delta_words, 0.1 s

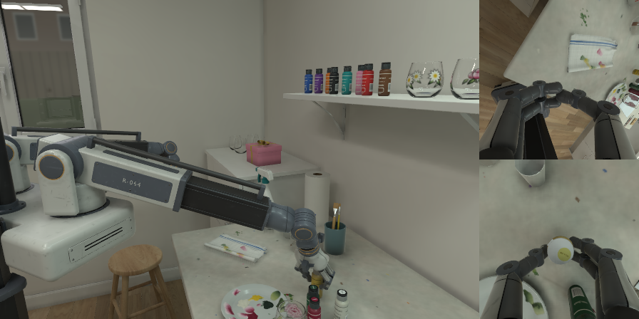R 214 581 850, 24 91 35, 82 0 -57, 25, tips 0 -21 145, 12 22 147, -12 21 146. L -230 486 1257, 33 91 -25, 73 -42 -54, 0, tips 0 4 129, 12 -4 131, -12 -4 130. Camera 639, -1 23 97, 100 3 0

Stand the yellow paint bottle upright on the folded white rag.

R left 1 up 25 close 15t500511496i500491497m500493498 L right 0t500500499i500500500m500501500
